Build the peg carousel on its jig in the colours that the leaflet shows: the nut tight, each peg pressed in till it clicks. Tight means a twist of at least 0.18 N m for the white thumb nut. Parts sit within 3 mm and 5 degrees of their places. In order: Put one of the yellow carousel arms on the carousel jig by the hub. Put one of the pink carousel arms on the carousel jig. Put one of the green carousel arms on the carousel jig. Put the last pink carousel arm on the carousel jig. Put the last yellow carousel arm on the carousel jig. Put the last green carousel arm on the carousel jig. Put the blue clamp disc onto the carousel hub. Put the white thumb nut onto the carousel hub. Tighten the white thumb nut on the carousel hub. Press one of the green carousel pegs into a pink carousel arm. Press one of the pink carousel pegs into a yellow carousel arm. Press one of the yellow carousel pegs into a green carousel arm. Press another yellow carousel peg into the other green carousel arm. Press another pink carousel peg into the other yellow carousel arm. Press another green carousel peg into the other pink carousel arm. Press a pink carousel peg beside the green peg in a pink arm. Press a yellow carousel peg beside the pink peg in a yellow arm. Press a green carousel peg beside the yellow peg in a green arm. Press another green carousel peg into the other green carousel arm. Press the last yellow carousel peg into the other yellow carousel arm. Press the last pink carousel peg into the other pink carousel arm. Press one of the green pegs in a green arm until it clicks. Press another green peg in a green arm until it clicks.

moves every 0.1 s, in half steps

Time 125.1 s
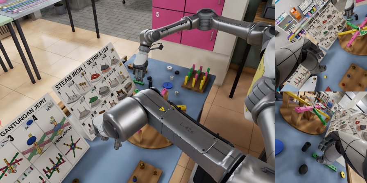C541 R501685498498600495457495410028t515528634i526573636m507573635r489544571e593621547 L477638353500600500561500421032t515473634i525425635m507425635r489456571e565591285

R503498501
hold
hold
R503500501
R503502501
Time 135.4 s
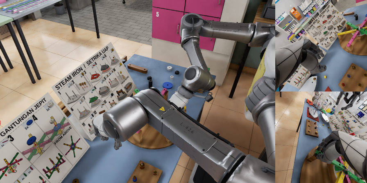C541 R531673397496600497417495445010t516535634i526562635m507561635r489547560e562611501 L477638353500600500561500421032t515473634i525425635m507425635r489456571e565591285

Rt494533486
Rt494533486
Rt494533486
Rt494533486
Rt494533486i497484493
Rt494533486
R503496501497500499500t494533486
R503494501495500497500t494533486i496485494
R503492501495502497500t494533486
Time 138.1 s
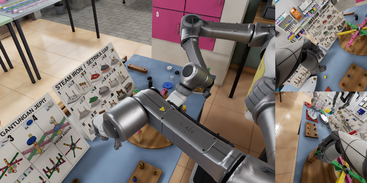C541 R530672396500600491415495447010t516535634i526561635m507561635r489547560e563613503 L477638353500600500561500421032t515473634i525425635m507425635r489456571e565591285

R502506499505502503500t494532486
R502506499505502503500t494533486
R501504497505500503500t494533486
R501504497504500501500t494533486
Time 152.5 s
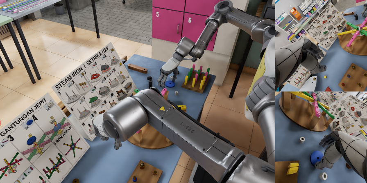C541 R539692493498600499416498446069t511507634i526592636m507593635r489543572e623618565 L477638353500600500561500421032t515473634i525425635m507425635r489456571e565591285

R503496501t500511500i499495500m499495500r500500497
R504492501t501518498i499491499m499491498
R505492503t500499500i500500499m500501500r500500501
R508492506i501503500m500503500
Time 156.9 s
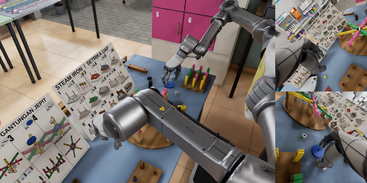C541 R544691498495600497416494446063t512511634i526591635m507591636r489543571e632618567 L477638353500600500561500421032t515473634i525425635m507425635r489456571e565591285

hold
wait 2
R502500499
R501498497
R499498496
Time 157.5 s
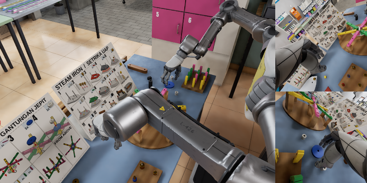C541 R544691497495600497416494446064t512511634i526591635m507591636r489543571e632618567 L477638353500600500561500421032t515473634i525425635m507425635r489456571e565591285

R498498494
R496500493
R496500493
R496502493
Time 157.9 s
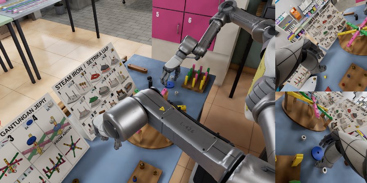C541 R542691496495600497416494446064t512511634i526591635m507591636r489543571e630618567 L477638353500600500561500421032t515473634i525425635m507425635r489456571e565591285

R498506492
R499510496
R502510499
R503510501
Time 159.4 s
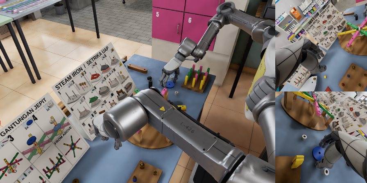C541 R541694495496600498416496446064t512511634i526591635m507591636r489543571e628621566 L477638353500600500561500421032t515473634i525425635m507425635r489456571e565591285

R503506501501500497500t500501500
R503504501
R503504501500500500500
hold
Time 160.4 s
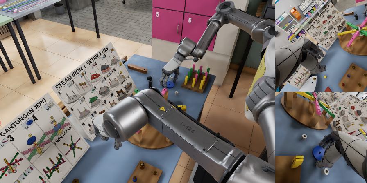C541 R542694495498600499416498446058t512513634i525587635m507588635r489543570e626619566 L477638353500600500561500421032t515473634i525425635m507425635r489456571e565591285

Rt501513499i500495500r500500497
Rt501512499i500494500m500495500r500500497
Rt500509499r500500497
Rt500507499i500496499m500498500r500500497
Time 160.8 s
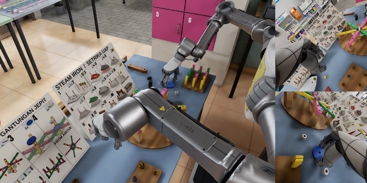C541 R542694495498600499416498446050t513518634i526585636m507584635r489543566e626619566 L477638353500600500561500421032t515473634i525425635m507425635r489456571e565591285

R503504501t500505500i500498500m500499500r500501497
Rt500504500
Rt500503500i500499500m500500501r500501500
Rt500502500r500500502
Rr500500503
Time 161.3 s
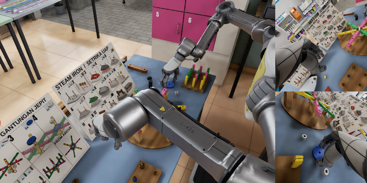C541 R542694495498600499416498446051t513517634i526585636m507585636r489544564e627619566 L477638353500600500561500421032t515473634i525425635m507425635r489456571e565591285

Rm500500499r500500503
Rt500501500r500500503
R503502501i499499500
hold
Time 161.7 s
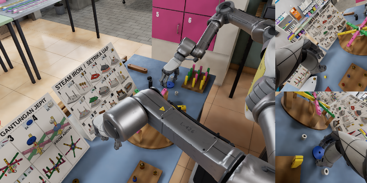C541 R542694495498600499416498446052t513517634i526586636m507585635r489544568e627619566 L477638353500600500561500421032t515473634i525425635m507425635r489456571e565591285

R502500499r500499501
R504496499
R502492499i500499500r500500501
R502488499
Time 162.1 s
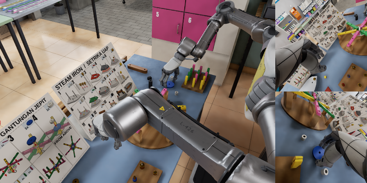C541 R541693495498600499416498446052t513517634i525586636m507585635r489544569e627619566 L477638353500600500561500421032t515473634i525425635m507425635r489456571e565591285

R502486499
R504488501
R503490503
R503490501
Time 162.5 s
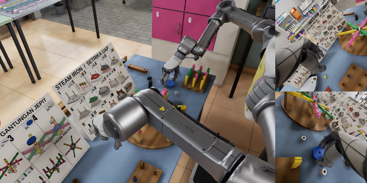C541 R542691495498600499416497446052t513517634i525586636m507585635r489544569e627617566 L477638353500600500561500421032t515473634i525425635m507425635r489456571e565591285

hold
R503496501
hold
hold
hold
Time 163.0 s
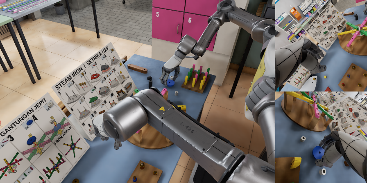C541 R542690495498600499416497446052t513517634i525586636m507585635r489544569e627617566 L477638353500600500561500421032t515473634i525425635m507425635r489456571e565591285

R502496499
R502492499
R502486499
R503480501
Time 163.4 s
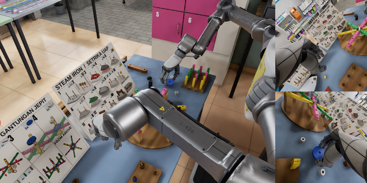C541 R542688495498600499416497446052t513517634i525586636m507585635r489544569e627616566 L477638353500600500561500421032t515473634i525425635m507425635r489456571e565591285

R503474501e497470499
R502468499e497466499
R502460499
R503456501
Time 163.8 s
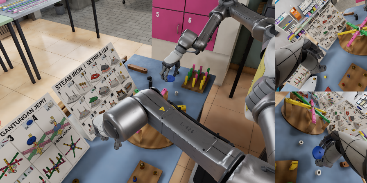C541 R541681495497600499416497446052t513517634i525586636m507585635r489544569e628609566 L477638353500600500561500421032t515473634i525425635m507425635r489456571e565591285

R503450503
R503444501
R499440498
R498440494500502500500
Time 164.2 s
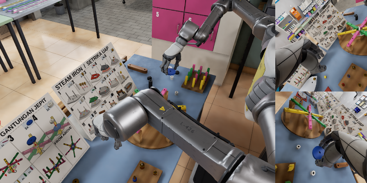C541 R541669495497600499416497446052t513517634i525586636m507585635r489544569e629600565 L477638353500600500561500421032t515473634i525425635m507425635r489456571e565591285

R496446480500504500500
R491454465500504500500
R486470454500506500500
R484486449500506500500
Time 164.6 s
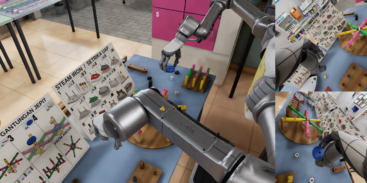C541 R538660486498600499414497449052t513517634i525586636m507585635r489544569e624596563 L477638353500600500561500421032t515473634i525425635m507425635r489456571e565591285

R481494445500506500500e443504478
R481496445500508500500e440506475
R478498444500508500500e439512473
R477498442501508502500e436514470
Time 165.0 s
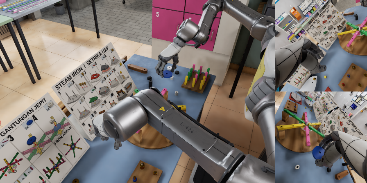C541 R533660474498600499411498454052t513517634i525586636m507585635r489544569e611597558 L477638353500600500561500421032t515473634i525425635m507425635r489456571e565591285

R477498442501508502500e437512467
R478496444499508503500e440510464
R481498445498510501500
R481496445500508500500
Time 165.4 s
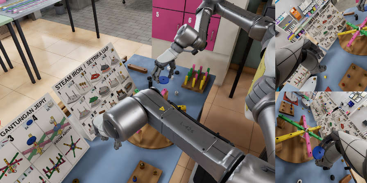C541 R528660463498600499408498460052t513517634i525586636m507585635r489544569e598599550 L477638353500600500561500421032t515473634i525425635m507425635r489456571e565590285

R482498443501508502500
R480498443501508502500
R479498446501506502500
R479498446498506501500e453502452
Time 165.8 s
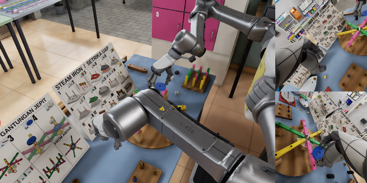C541 R523660449498600500406498466051t513518634i525585636m507585635r489544569e586600540 L477638353500600500561500421032t515473634i525425635m507425635r489456571e565590285

R481498445498506501500t500499500e456500449
R481500445501506502500m500501501r500499502e456504449
R481500445e461504449
R483498447i500501500
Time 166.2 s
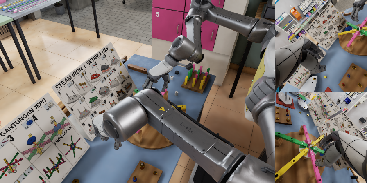C541 R517660436498600500405498469053t513517634i525585636m507586636r489543571e577600529 L477638353500600500561500421032t515473634i525425635m507425635r489456571e565591285

R486502454
R485500461
R488508468
R492512475
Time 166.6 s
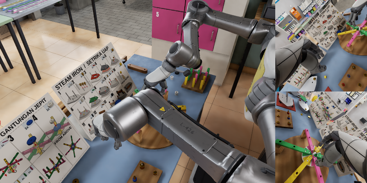C541 R514662428498600500405498469053t513516634i525586636m507586636r489543571e572602520 L477638353500600500561500421032t515473634i525425635m507425635r489456571e565591285

R498514486
R501514496
R502512499
R502508499
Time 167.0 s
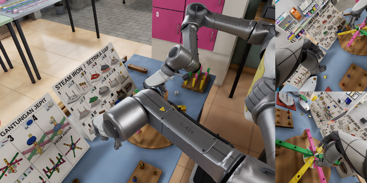C541 R513665426497600500405498469053t513516634i525586636m507586636r489543571e570604519 L477638353500600500561500421032t515473634i525425635m507425635r489456571e565591285

hold
R503500501
hold
hold
R501492502t500498500i500501500m500501500
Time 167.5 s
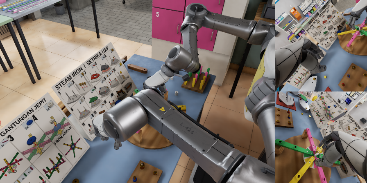C541 R513665426497600500405497469053t513516634i525586636m507586636r489543571e570605519 L477638353500600500561500421032t515473634i525425635m507425635r489456571e565591285

R499484503t499495500i500505500m500504500
R493474504t499492500i500508500m500508500
R484470509500496500500t498490500i500510500m500510500
R469470516504486501500t499491500i500508500m500509500e504470499
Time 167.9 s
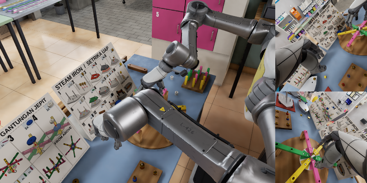C541 R510660428498600500406498466071t511507634i525595636m507595636r489543571e571602519 L477638353500600500561500421032t515473634i525425635m507425635r489456571e565591285

R457476522507478502500e503472497
R450486526508474504500e502484499
R450496528508470504500
R452502528510468505500
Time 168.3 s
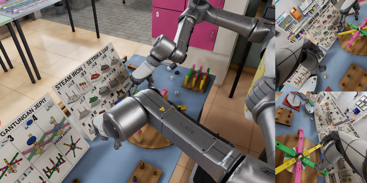C541 R498658434495600506415499447079t511503634i525598636m507599636r489543571e571597519 L477638353500600500561500421032t515473634i525425635m507425635r489456571e565591285

R454504527510468505500
R455502525509470508500
R458502526507470508500
R460502525506472506500
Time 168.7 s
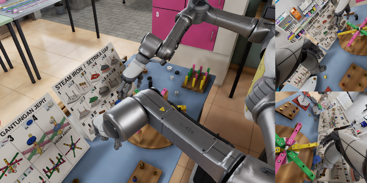C541 R488659440489599511430500428079t511503634i525598636m507599636r489543571e571597517 L477638353500600500561500421032t515473634i525425635m507425635r489456571e565591285

R459500523506474506500
R464502520506480506500e490506482
R470502518504484505500
R479500513503490503500
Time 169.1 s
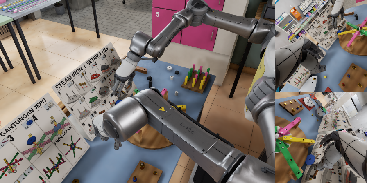C541 R479660444484598512442500419079t511503634i525598636m507599636r489543571e569599514 L477638353500600500561500421032t515473634i525425635m507425635r489456571e565591285

R488500508501496502500
R495498506
hold
hold
hold
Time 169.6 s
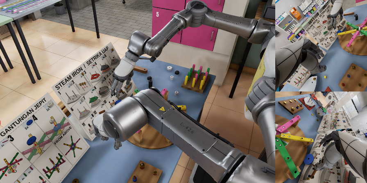C541 R478660444483598512443500418079t511503634i525598636m507599636r489543571e568600514 L477638353500600500561500421032t515473634i525425635m507425635r489456571e565591285

Ri500501500m500499499
Rt500497500i498505500m499484495
Rt499492500i495509500m498462480
Rt498489500i493512499m499455461
Rt498490499i493509498m501467452
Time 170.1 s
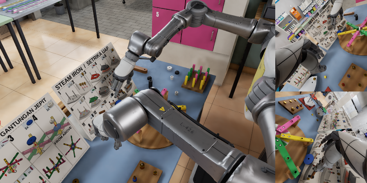C541 R478660444483598512443500418073t510496634i521608636m505562615r489543571e568600514 L477638353500600500561500421032t515473634i525425635m507425635r489456571e565591285

hold
Rm501496484
Rm500499495
hold
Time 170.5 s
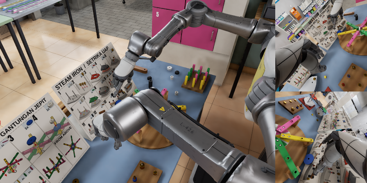C541 R478660444483598512443500418071t509490633i516608635m506547581r489543571e568600514 L477638353500600500561500421032t515473634i525425635m507425635r489456571e565591285

R504500501t501505501i500499500m500500499
R503502501t502509501i500495500
R501508502t502511501i500493500
R501514502500498500500t502510500i500495499
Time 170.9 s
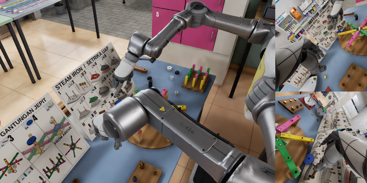C541 R478662445483598512443500418057t510500634i516600637m506547580r489543571e568601514 L477638353500600500561500421032t515473634i525425635m507425635r489456571e565591285

R499520503t502509500
R499524503t501502500i500496499
R497532505498498501500t501503500i500498500
R498540507499496503500t500499500i500501500
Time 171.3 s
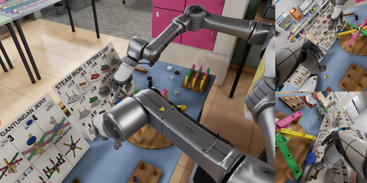C541 R476668445483598511444500417050t511506634i517596636m506547580r489543571e568605514 L477638353500600500561500421032t515473634i525425635m507425635r489456571e565591285

R496544508499496503500t500511500i500492500m500500499r500501499e494530494
R496546508499496503500t500499500i500500499m501500500r500501500
R495544506499494503500t500501500i500499500m500500501
R495544506498494501500t500496500m500500501r500500501
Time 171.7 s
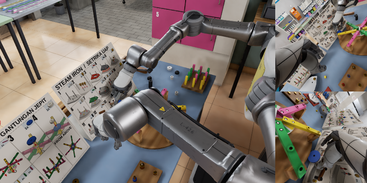C541 R475678447481598510447498415046t512508634i517595635m507547580r489544571e567612513 L477638353500600500561500421032t515473634i525425635m507425635r489456571e565591285

R495540504
R497536503499498503500
R499528504499498503500
R499520504
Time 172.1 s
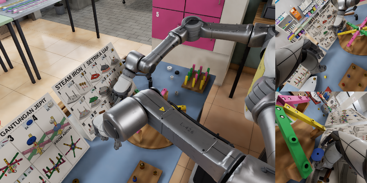C541 R473687447481598508449497414048t511507634i517595636m507547581r489544572e567619512 L477638353500600500561500421032t515473634i525425635m507425635r489456571e565591285

R501512502
R503508501
R503504501
hold
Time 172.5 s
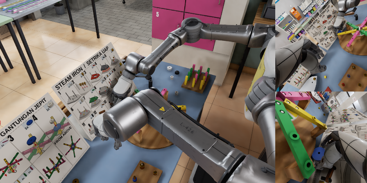C541 R473689448481598508449497414048t511507634i517595636m507547581r489544572e566620512 L477638353500600500561500421032t515473634i525425635m507425635r489456571e565591285

hold
hold
R504500501500498500500t500501500i500499500
R503502501498498501500t501502500i500497500
R503502501498498501500
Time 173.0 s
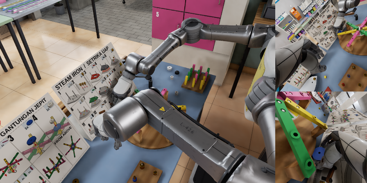C541 R473689448480598507450496414046t512508634i517593636m507547581r489544572e567621512 L477638353500600500561500421032t515473634i525425635m507425635r489456571e565591285

R503502503498498501500i500497500
R503502503t501502500
R501502504t500503500i500496500m500500499r500500499
R503502501t501518498i501482498m500500497r500500497
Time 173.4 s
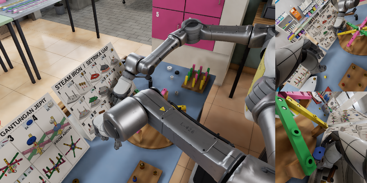C541 R473690448480598507450496413041t512511634i517589636m507547580r489544571e567622512 L477638353500600500561500421032t515473634i525425635m507425635r489456571e565591285

Rt502533494i502467493m500500496
Rt500497500i500505500m500500501r500500501
Rt499492500i500510500
Rt498491500i500512500
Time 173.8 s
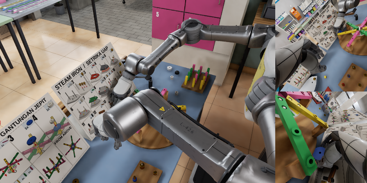C541 R473690448480598507451496413036t513514634i516587635m507547580r489544571e567622512 L477638353500600500561500421032t515473634i525425635m507425635r489456571e565591285

Rt499495500i500506500
Rt501505500i500495500
Rt501506500i500494500
Rt501505500i500495500
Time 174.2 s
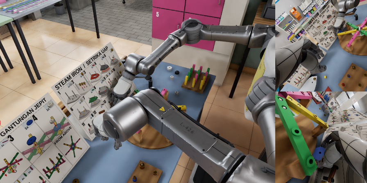C541 R473690448480598507451496413036t513514634i516588635m507547580r489544571e567622512 L477638353500600500561500421032t515473634i525425635m507425635r489456571e565591285

Ri500495500
Rt500501500i500495500
Rt500501500i500495500
Rt500502500i500495500
Rt500499500i500499500
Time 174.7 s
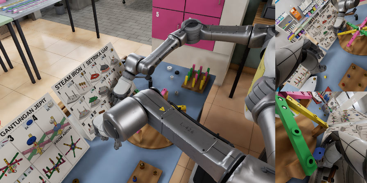C541 R473690448480598507451496413034t513515634i516583635m507547580r489544571e567622512 L477638353500600500561500421032t515473634i525425635m507425635r489456571e565591285

Rt500504500i500496500m500500498r500500499
Rt500506499i500494499m500500496r500500497
Rt501508499i501493499
Rt501508499i501492499m500500497r500500497
Rt500508499m500500497r500500497
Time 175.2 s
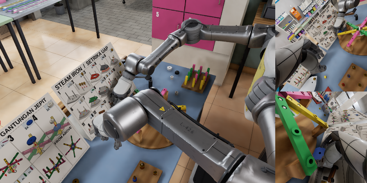C541 R473690448480598507451496413032t513516634i517582635m507547576r489544568e567622512 L477638353500600500561500421032t515473634i525425635m507425635r489456571e565591285

Rt500507499m500500497r500500497
Rt500507500m500500497r500500497
Rt500507500m500500497r500501497
R503494501
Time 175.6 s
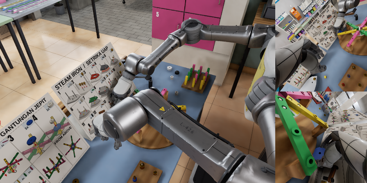C541 R473690448480598507451496413032t513516634i517581635m507547572r489544564e567622512 L477638353500600500561500421032t515473634i525425635m507425635r489456571e565591285

R503490501t500508499m500501497r500501498
R503486501
R503484501
R501480502e496488493
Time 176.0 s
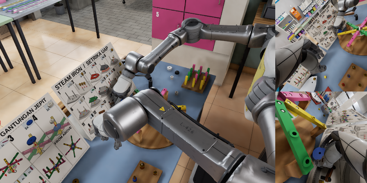C541 R473688448480598507451496413032t513516634i517581635m507548570r489545563e567621512 L477638353500600500561500421032t515473634i525425635m507425635r489456571e565591285

R501480502e496486493
R503482501
R504486501
R503488501
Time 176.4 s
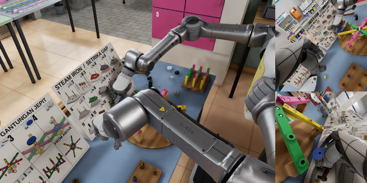C541 R473685448480598506451496413032t513516634i517581635m507548570r489545563e567618513 L477638353500600500561500421032t515473634i525425635m507425635r489456571e565591285

hold
R502496499
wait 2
R504498501
R504496501
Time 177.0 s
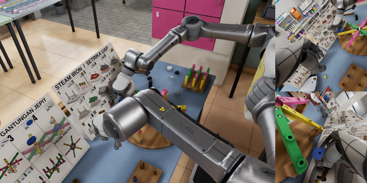C541 R472684448480598507451496413032t513516634i517581635m507548570r489545563e567618512 L477638353500600500561500421032t515473634i525425635m507425635r489456571e565591285

R504492501
R504484501
R504476501
R506466498
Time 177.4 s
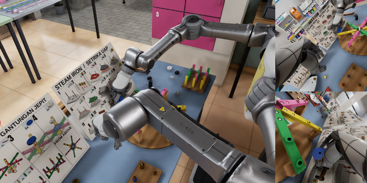C541 R473681448480598507450496413032t513516634i517581635m507548570r489545563e567616513 L477638353500600500561500421032t515473634i525425635m507425635r489456571e565591285

R506456498
R508448498
R508440499497502497500
R513438496493508490500e498464494
